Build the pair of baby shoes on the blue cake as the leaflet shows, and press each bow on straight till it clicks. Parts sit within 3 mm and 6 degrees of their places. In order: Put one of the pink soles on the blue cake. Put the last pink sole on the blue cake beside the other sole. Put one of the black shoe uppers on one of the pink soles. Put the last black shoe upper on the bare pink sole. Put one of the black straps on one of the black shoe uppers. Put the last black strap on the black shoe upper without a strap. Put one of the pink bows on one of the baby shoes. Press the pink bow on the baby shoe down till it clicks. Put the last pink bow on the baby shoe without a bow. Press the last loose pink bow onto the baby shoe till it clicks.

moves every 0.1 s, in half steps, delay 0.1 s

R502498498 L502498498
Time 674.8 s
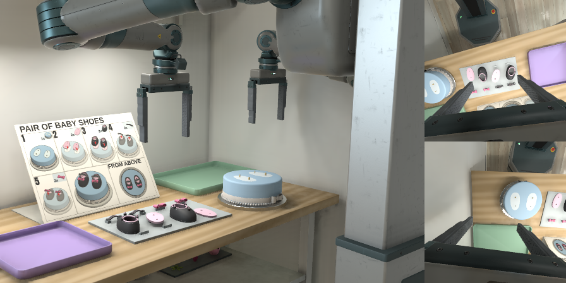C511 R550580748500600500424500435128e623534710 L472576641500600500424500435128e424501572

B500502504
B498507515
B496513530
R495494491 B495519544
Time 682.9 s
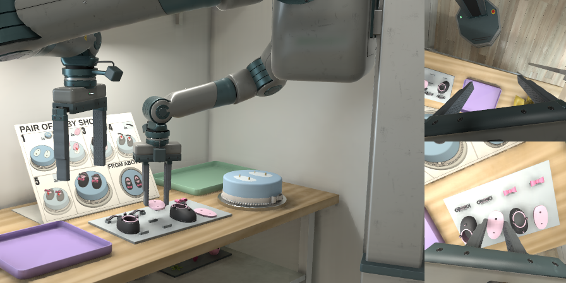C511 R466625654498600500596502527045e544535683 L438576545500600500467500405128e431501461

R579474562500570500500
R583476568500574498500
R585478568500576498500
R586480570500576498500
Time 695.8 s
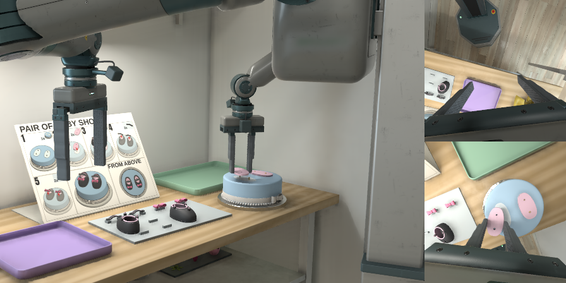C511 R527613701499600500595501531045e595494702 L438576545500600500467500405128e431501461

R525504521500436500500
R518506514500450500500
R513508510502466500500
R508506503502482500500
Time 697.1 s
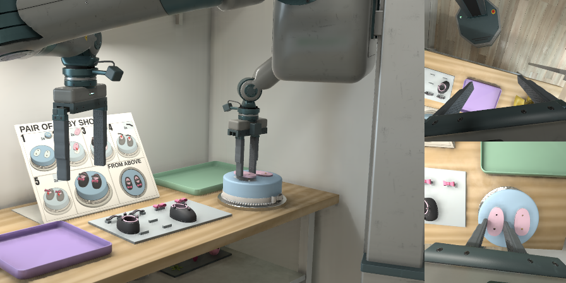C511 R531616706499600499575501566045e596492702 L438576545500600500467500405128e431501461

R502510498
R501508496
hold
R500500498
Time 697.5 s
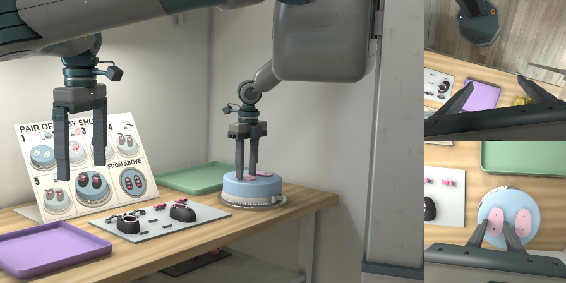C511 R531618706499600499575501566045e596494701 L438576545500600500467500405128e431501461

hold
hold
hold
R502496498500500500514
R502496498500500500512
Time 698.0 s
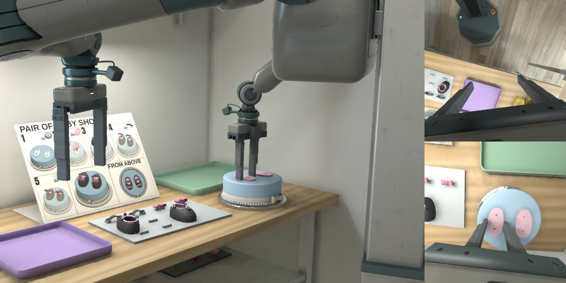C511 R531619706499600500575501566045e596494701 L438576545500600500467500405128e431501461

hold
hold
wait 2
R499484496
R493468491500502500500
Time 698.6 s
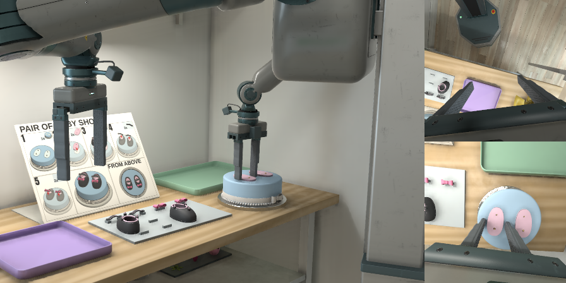C511 R531618706499600499575501566057e596494701 L438576545500600500467500405128e431501461

R472460471500504500500
R447462450500506500505
R422472429500506500500e462538501
R407482419500508500504
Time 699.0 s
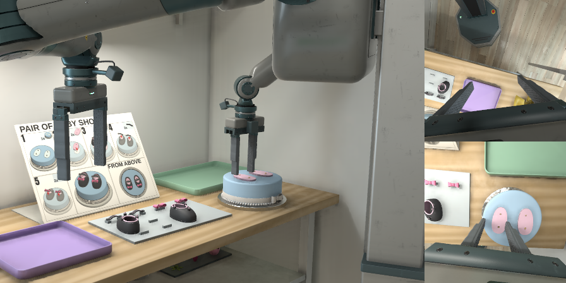C511 R528613703499600499576501565057e595493702 L438576545500600500467500405128e431501461

R400490414500508500500
R398496412500510500500
R398498412500510500500
R398500414500508500503
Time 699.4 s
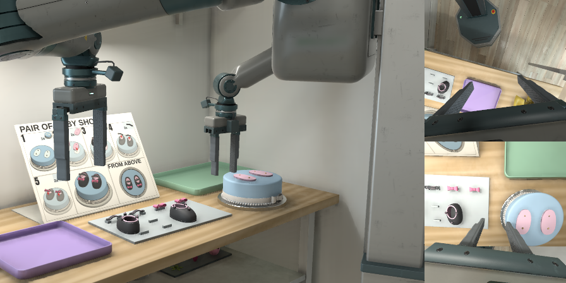C511 R512612689499600499579501561061e586503701 L438576545500600500467500405128e431501461

R398504412500508500500
R398506412500508500500
R398508410500510500500
R398512410500510500503
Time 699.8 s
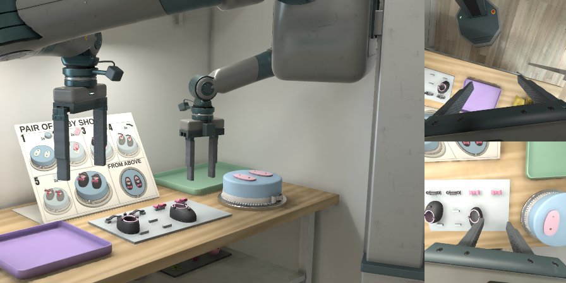C511 R494612675499600499582501557064e572517698 L438576545500600499467500405128e431501461

R398514410500510502500
R400516410502508502500
R400516412502508502500
R400516412500508500500
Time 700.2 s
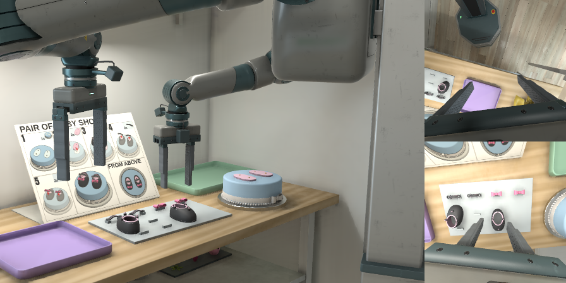C511 R477615660499600499585501553067e555528690 L438576545500600499467500405128e431501461

R400518414500510500500
R402522414500510500500
R411524421
R423524431500506502500
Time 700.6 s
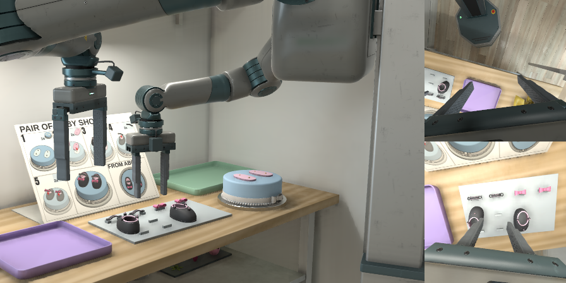C511 R460618646500600499588501548067e538537680 L438576545500600500467500405128e431501461

R443520449500504502500
R461518467500504502500
R480512484
hold
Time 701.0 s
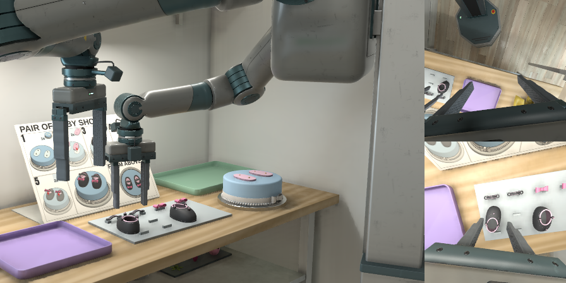C511 R449623636500600499589501545067e527541670 L438576545500600500467500405128e431501461

hold
hold
R502514500
R502532500
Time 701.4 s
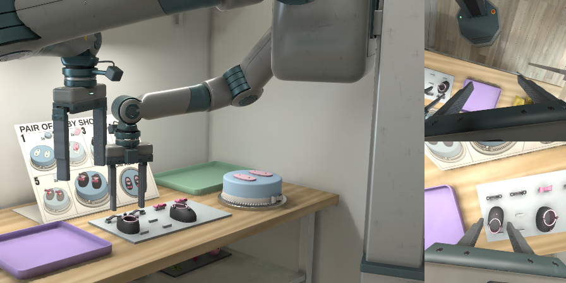C511 R448624636499600499589501545067e526542669 L438576545500600500467500405128e431501461

R502552500
R502558500
R502552500
R504540499
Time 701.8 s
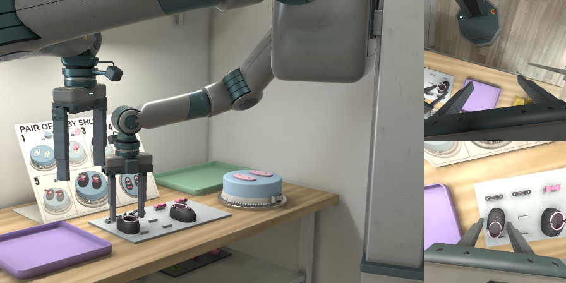C511 R448632636499600499589501545067e525544667 L438576545500600500467500405128e431501461

R502522500
hold
hold
R502498498502500500481
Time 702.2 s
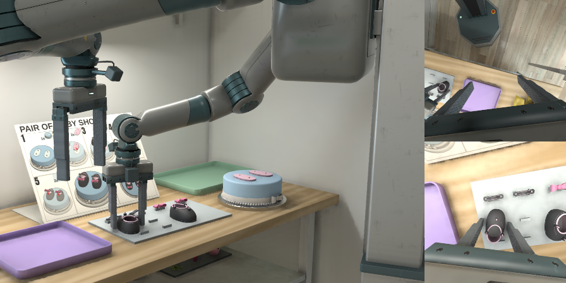C511 R448636636499600499589501545067e525546665 L438576545500600500467500405128e431501461

hold
hold
hold
R502496500
R502480500
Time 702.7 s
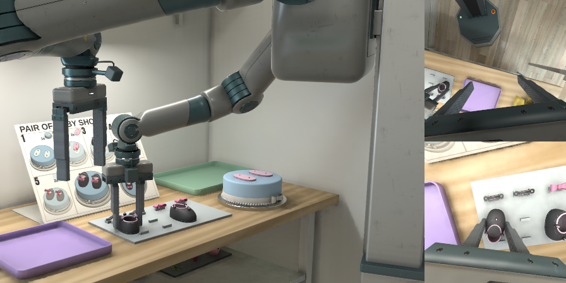C511 R448636636499600500589501545054e525546665 L438576545500600500467500405128e431501461

R500464500
R500456500
R502458500
R502472500
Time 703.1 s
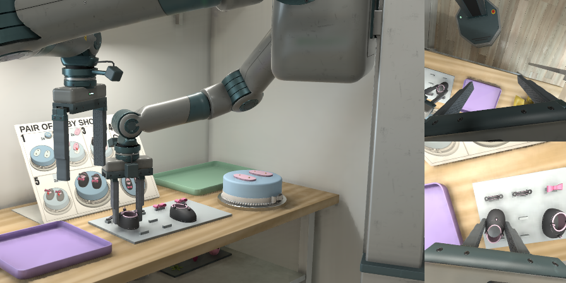C511 R448632636499600500589501545054e525545666 L438576545500600500467500405128e431501461

hold
R502494500
hold
hold
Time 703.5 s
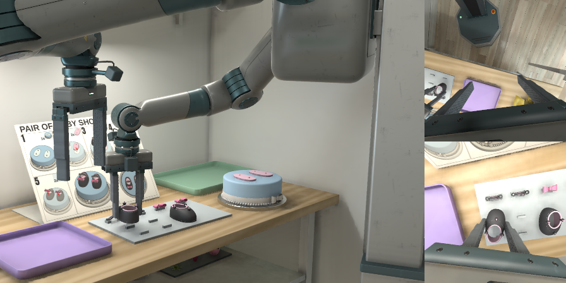C511 R448629636499600500589501545054e525543667 L438576545500600500467500405128e431501461

hold
hold
R504498501
hold
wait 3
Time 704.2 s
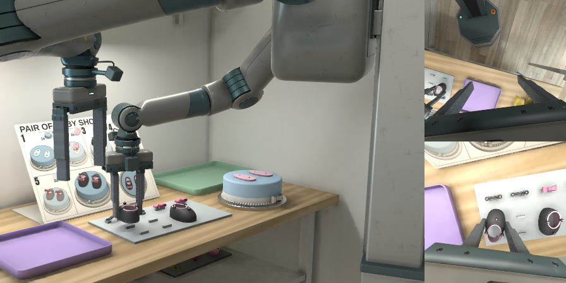C511 R448629636499600500589501545054e525543668 L438576545500600500467500405128e431501461

R513490508498510500500
R529482522498522500500
R552474546498540498500
R570470562498556496500
R584470576498568496500
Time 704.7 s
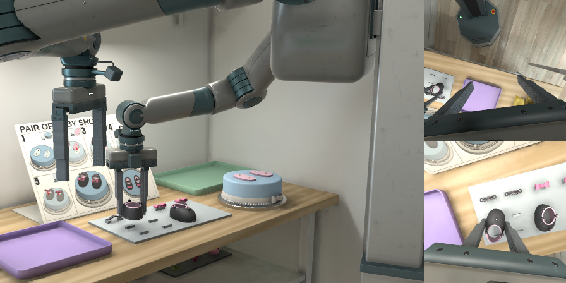C511 R451627639499600499594501535054e530543671 L438576545500600500467500405128e431501461

R593472579497572494500
R595474581499574494500
R595474581499574494500
R595476581499574494500
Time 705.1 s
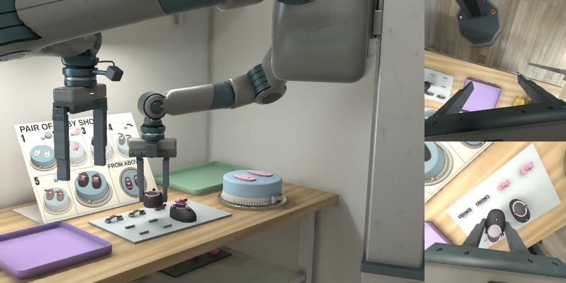C511 R466622652501600498600499496054e545540680 L438576545500600500467500405128e431501461

R595476581499574492500
R595480581499574492500
R595480581501574492500
R595482581501574492500
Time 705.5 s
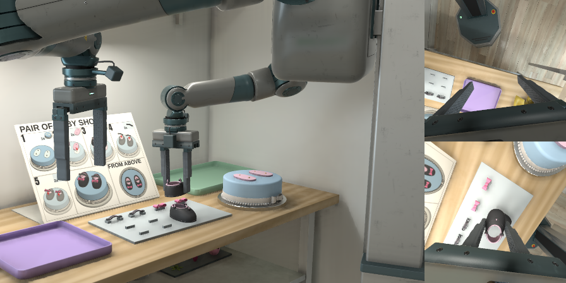C511 R481618666503600496589495454054e561535687 L438576545500600500467500405128e431501461

R595482581501574492500
R595482581501574492500
R593482581503574492500
R593482579505574491500
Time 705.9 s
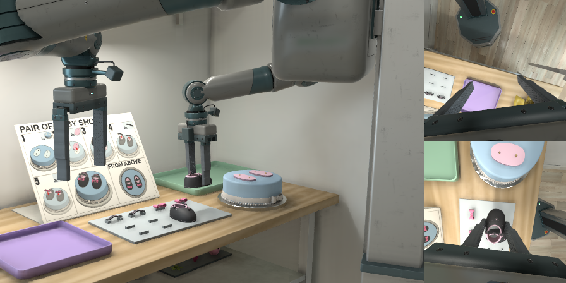C511 R497616680506600494561492421054e575528692 L438576545500600500467500405128e431501461

R595482579505574489500
R595482579503574490500
R595484581503572490500
R595484581505572491500
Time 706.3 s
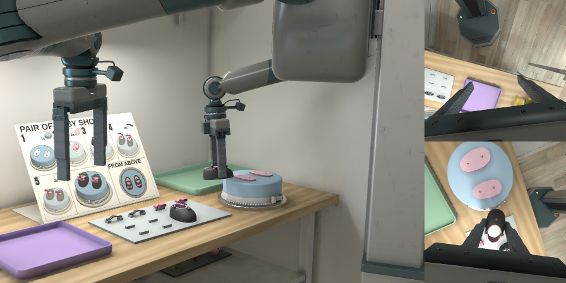C511 R513613693509599493522492403054e587518696 L438576545500600500467500405128e431501461

R597486580507572491500
R597486578507574489500
R597490576507574489500
R590492571505568489500
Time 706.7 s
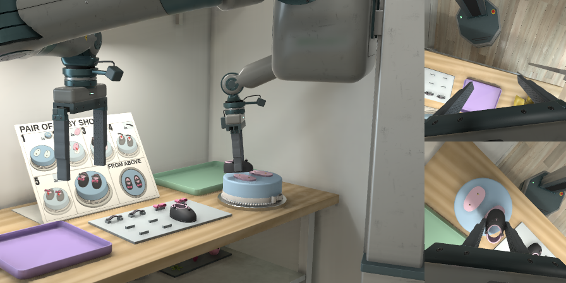C511 R528611707511599492479494402054e596506699 L438576545500600500467500405128e431501461

R581496564505560491500
R561502551505546493500
R543506535505532495500
R524506517503518496500
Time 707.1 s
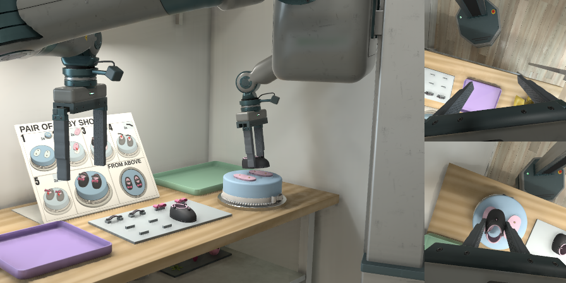C511 R542611719513599490445498416054e600497700 L438576545500600500467500405128e431501461

R511502507
R504498499500502500500
hold
hold
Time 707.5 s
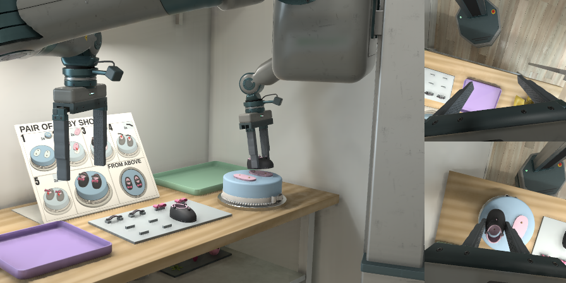C511 R544612721514599490439501421054e600497700 L438576545500600500467500405128e431501461

hold
R500502498
R500506498500502502500
R500510498
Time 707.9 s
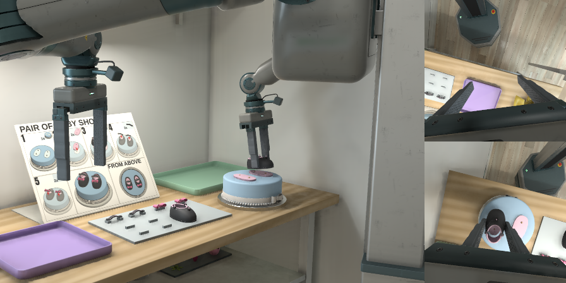C511 R544612721513599490439500421054e600497700 L438576545500600500467500405128e431501461

R500508498
R501508496
R503508496502500502500
R505508495505500505500
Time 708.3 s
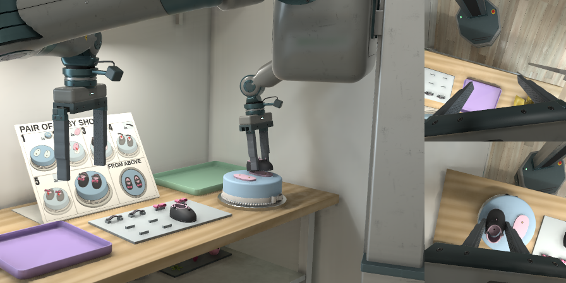C511 R544614721512599490438500421054e600499699 L438576545500600500467500405128e431501461

R507506493507500509500
R507504493509500511500
R507502493509500511500
R505504493509500511500
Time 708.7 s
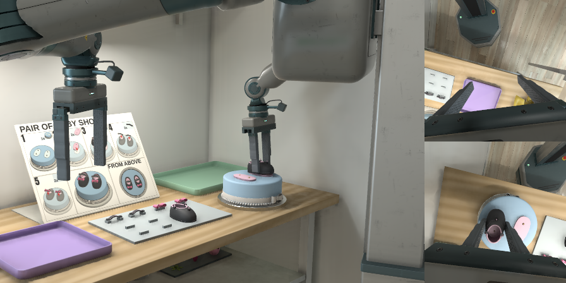C511 R545616721508600494438500421054e601496700 L438576545500600500467500405128e431501461

R503504496508500513500
R503504496507500511500
R503504496507500509500
R499504496
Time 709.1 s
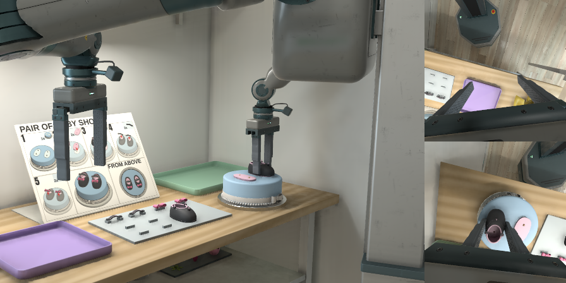C511 R545617720501600499438500421054e602490700 L438576545500600500467500405128e431501461

R498502498502500504500
hold
R500500498
hold
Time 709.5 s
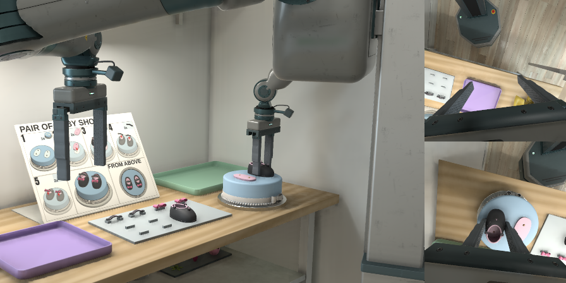C511 R545618720499600501438500422054e603490700 L438576545500600500467500405128e431501461

hold
R502500498500500500514
R502500498500500500512
hold
hold
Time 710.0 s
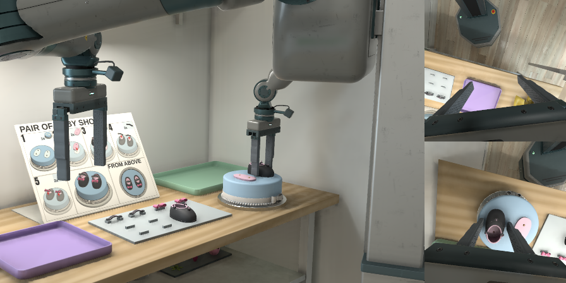C511 R545618720499600501438500422065e603490700 L438576545500600500467500405128e431501461

hold
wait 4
R499498496
hold
hold
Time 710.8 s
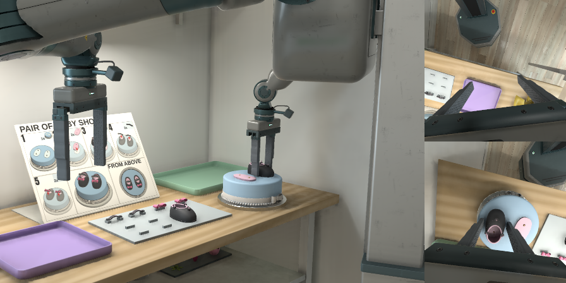C511 R545618720499600501438500421066e603490700 L438576545500600500467500405128e431501461

R502496498
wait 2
R502480498
R502460498
R498436496
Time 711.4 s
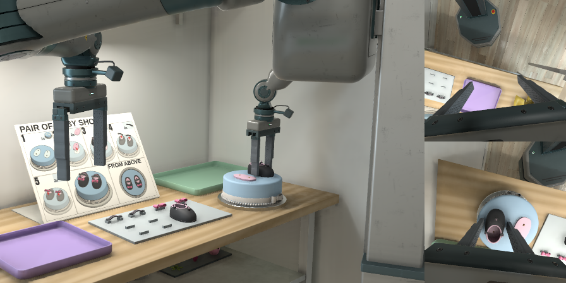C511 R545618720499600501438500422066e603489700 L438576545500600500467500405128e431501461

R493428489
R472436469
R451456446500502500500
R428480425500504500500
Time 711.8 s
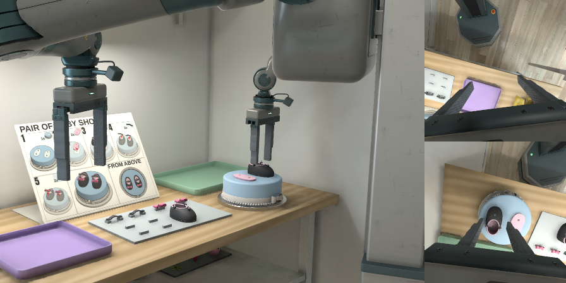C511 R543607719499600501438500422066e600478702 L438576545500600500467500405128e431501461

R414496410500506498500
R409506405500506498500
R407512403500506500500
R407516403500506500500
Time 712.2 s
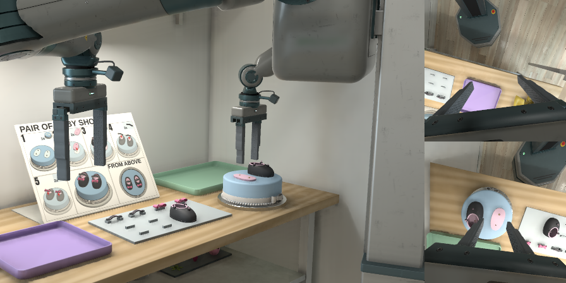C511 R530606706500600501436500423066e601490701 L438576545500600500467500405128e431501461

R407520403500506500504
R407522401500506500500
R407526403500506500497
R409530403500506500500
